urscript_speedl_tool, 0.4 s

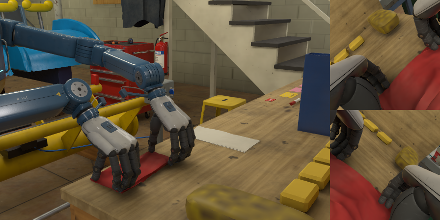R -123 465 887, 6 100 -2, 88 -6 -47, 85, tips 14 -25 171, 30 81 178, 6 82 177, -18 83 173, -40 86 155. L 1 463 1053, -6 100 5, -69 -7 72, 87, tips 17 10 176, 31 -99 178, 6 -97 177, -18 -103 173, -39 -106 155. Camera 1345, 0 28 96, 100 1 0

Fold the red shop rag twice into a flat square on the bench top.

speedl(in_tool([0.000, 0.000, 0.000, 0.00, 0.00, 0.00]), a=5) # right
rq_move(94) # right
set_thumb([0.000, 0.000, 0.000]) # right
set_index([0.000, 0.000, 0.000]) # right
set_middle([0.000, 0.000, 0.000]) # right
set_ring([0.000, 0.000, 0.000]) # right
set_little([0.000, 0.000, 0.000]) # right
speedl(in_tool([-0.002, 0.002, -0.010, 0.13, 0.00, 0.00]), a=5) # left
rq_move(84) # left
set_thumb([0.000, 0.000, 0.000]) # left
set_index([-0.007, -0.016, -0.001]) # left
set_middle([0.000, 0.000, 0.000]) # left
set_ring([0.000, 0.000, 0.000]) # left
set_little([0.000, 0.000, 0.000]) # left
